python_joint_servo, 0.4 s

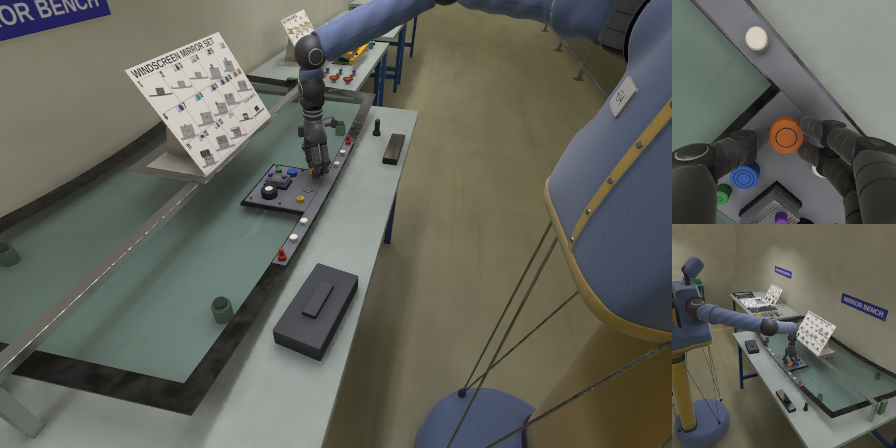R joints 93 57 -114 95 -68 0 -2, 745 -487 75, 0 0 -100, -63 77 0, 30, tips 0 -26 176, 15 26 178, -15 26 178. Torso joints 828. Base. Camera 444 540 701, 17 -76 -63, -98 -22 0
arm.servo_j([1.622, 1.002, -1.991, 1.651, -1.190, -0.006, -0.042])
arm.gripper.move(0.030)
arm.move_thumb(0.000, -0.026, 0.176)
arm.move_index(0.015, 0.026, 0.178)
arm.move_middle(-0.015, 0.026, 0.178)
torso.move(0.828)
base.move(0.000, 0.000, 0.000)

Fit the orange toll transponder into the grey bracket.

arm.servo_j([1.607, 0.999, -1.992, 1.643, -1.177, -0.012, -0.046])
arm.gripper.move(0.016)
arm.move_thumb(0.000, -0.017, 0.173)
arm.move_index(0.015, 0.019, 0.176)
arm.move_middle(-0.015, 0.019, 0.176)
